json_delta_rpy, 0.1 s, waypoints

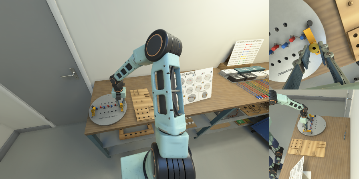R 481 136 66, 0 0 -100, -19 -98 0, 27. Base. Camera 1 119 693, 71 -15 -69, -20 -98 0

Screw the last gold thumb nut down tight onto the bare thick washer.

{"arm": {"position": {"x": 1.5, "y": -2.4, "z": 2.0}, "rotation": {"roll": 0.0, "pitch": 0.0, "yaw": -15.1}, "grip": 0.11}, "base": {"forward": -0.5, "left": -0.2, "turn_left": 0.0}}
